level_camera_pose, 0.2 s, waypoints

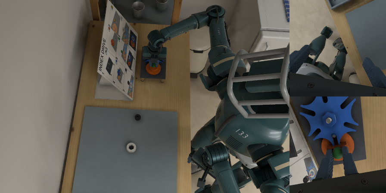R 80 1363 886, 0 100 0, 100 0 -5, 19. L 246 1171 300, 0 100 0, -76 0 64, 110. Base. Camera 1460, 2 89 46, 100 -3 0
R520841472500600500600500495019 L562793325500600500424500564110 B500500500

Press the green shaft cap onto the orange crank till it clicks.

R520840472500600500600500495017
